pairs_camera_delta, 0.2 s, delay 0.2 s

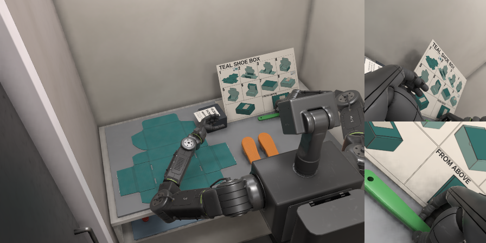R 502 -39 1743, 8 72 69, -26 -65 71, 14, tips 13 26 104, 18 53 105, 4 53 104, -10 52 102, -23 50 92. L 166 -2 1507, 96 -24 14, 26 63 -73, 54, tips 13 -6 104, 18 -72 105, 3 -72 105, -11 -73 102, -23 -74 91. Base. Camera 1203, -9 -74 -67

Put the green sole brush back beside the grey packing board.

R: position x=+0 y=+0 z=+0 grip=+1 thumb thumb_x=+0 thumb_y=-1 thumb_z=+0 index index_x=+0 index_y=+1 index_z=+0 middle middle_x=+0 middle_y=+1 middle_z=+0 ring ring_x=+0 ring_y=+2 ring_z=+0 little little_x=+0 little_y=+1 little_z=+0 | L: position x=+0 y=+0 z=+0 grip=-1 thumb thumb_x=+0 thumb_y=+0 thumb_z=+0 index index_x=+0 index_y=-1 index_z=+0 middle middle_x=+0 middle_y=+0 middle_z=+0 ring ring_x=+0 ring_y=-1 ring_z=+0 little little_x=+0 little_y=+0 little_z=+1 | base forward=+0 left=+0 turn_left=+0.0
